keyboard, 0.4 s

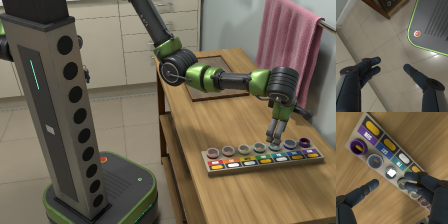R 332 649 818, 0 100 0, -56 0 -83, 49, tips 0 -34 133, 12 32 132, -12 32 132. L -459 795 1457, 15 94 31, -43 34 -84, 49, tips 0 34 146, 12 -33 147, -12 -33 147. Base. Camera 1482, -1 55 83, 100 3 0

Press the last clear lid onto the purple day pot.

R> a42 r4 w82 e1 x13 thumb 0 7 -2 index 0 -5 -1 middle 0 -5 -1
